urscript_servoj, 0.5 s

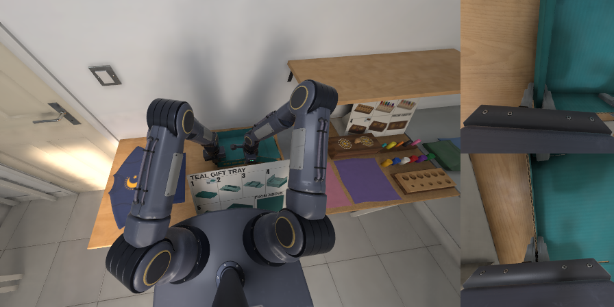R joints 2 58 0 101 -39 26 -57, 459 -159 29, 0 8 -100, 100 2 0, 2. L joints -29 70 -17 89 7 27 17, 477 0 25, 0 -11 -99, 1 -99 11, 14. Torso joints 589. Base. Head -8 58. Camera 41 -12 809, 52 -7 -85, -14 -99 0
servoj([0.0329, 1.0063, 0.0028, 1.7678, -0.6800, 0.4500, -0.9898]) # right
rq_move(250) # right
servoj([-0.4985, 1.2300, -0.2885, 1.5489, 0.1212, 0.4676, 0.2905]) # left
rq_move(222) # left
set_torso([0.589])
set_base([0.000, 0.000, 0.0000])
set_head([-0.1380, 1.0109])

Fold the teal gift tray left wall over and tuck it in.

servoj([0.0386, 1.0113, 0.0002, 1.7667, -0.6813, 0.4482, -0.9923]) # right
rq_move(255) # right
servoj([-0.4190, 1.2076, -0.2334, 1.5734, 0.1270, 0.4310, 0.2266]) # left
rq_move(240) # left
set_base([0.000, 0.000, 0.0004])
set_head([-0.1397, 1.0111])
